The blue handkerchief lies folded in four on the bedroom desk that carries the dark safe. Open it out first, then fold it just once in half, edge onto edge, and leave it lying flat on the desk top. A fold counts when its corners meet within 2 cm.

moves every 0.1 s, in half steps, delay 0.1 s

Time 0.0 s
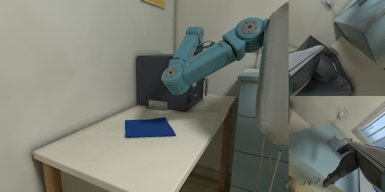C513 R668507490500600500551500586096t515488623i521606624m504606625e725456443 L573533520500600500449500414096t515512623i521394624m504394625e530531454

hold
R500496500 L500496500
R499484498e498486497 L500486500e501490502
R499470498e496470491 L499472498e500476500
R498458497502500499500e495458486 L499458498e498462501
R499450498e494452485 L499448498e496454505
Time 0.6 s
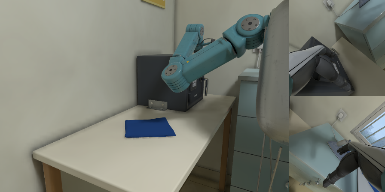C513 R668502489500600500551500586096t515488623i521606624m504606625e724453442 L573529519500600500449500414096t515512623i521394624m504394625e530528454

R500440500e494448485 L500440500502500499500e494448509
R500450500e495454486 L500450500e495454503
R500458500e497458488 L500456500e497458502
R501460502e497460488 L500458500e498458504
R500460500e498460489 L500460500e498460504
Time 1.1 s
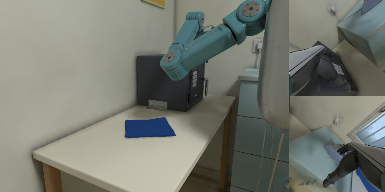C513 R668489489500600501551499586096t515488623i521606624m504606625e723441439 L573516519500600501449501414096t515512623i521394624m504394625e529517455

R502462499e499464491 L500464500e498462501
R500462500e499462491 L500462500e498460501
R501464502e497462492 L500464500e500460500
R500462500e496460491 L500462500e498458501
R500462500e497462492 L500462500500500500500e498460501
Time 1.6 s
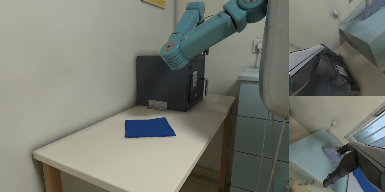C513 R668479489501600501551499586096t515488623i521606624m504606625e722431436 L573506519500600501449501414096t515512623i521394624m504394625e528506456

R501462502e497462492 L501462502e499460503
R501462502e497462492 L501462502e501460502
R501466502e498462494 L501466502e502462499
R501476502498500501500e499470496 L500476500498500501500e504470495
hold
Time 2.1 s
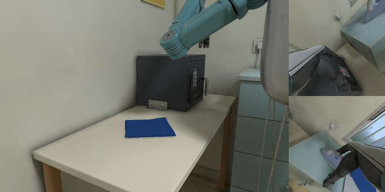C513 R668470489500600501551499586096t515488623i521606624m504606625e721421434 L573496520500600501449501414096t515512623i521394624m504394625e528496456

hold
hold
hold
hold
hold
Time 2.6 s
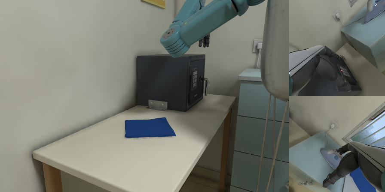C513 R668469490500600500551500586096t515488623i521606624m504606625e721419434 L573496520500600500449500414096t515512623i521394624m504394625e529494455

L497542488500492500500t500496501i500505501m500505500
L492586474500486500500t500490501i500510501m500510500
L487610463500482500500t500489503i500506502m500504501
L486606461500482500500t500498500i500501500m500501500
L479600459500480500500t500499500i500501500m500500499
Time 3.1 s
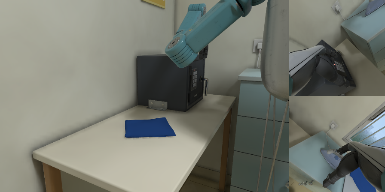C513 R668469490500600500551500586096t515488623i521606624m504606625e721419434 L571513514500600500458500409087t515503625i521401626m504400626e532503443

L471592457500476500500t500483501i500513501m500507500
L460578455500468500500t501465500i499521501m500513500
L454568454501462502500t500503499i500494498m500502500
L447558451501460502500t500511499i500488498m500499500
L445554448500460500500t499520498i501488497m500495500e528484409
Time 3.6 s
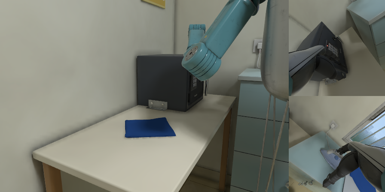C513 R668469490500600500550500586096t515488623i521606624m504606625e721419434 L562534503500600500484500401064t516488626i521411628m504408625e544511416

L441548446500460500500e505460415
L437542443500460500500e515464422
L431538438500460500500
L426534434500460500500
L422526427498462501500e535470438
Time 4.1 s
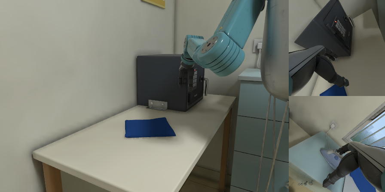C513 R668469490500600500550500586096t515488623i521606624m504606625e721419434 L545545488500600500520500402082t515502624i521404625m504404625e551505394

L419522424498460501500e509446438
L417518424500460500500e490430442
L422516427500462500500e486432451
L451508453501476502500e494458473
L482504484
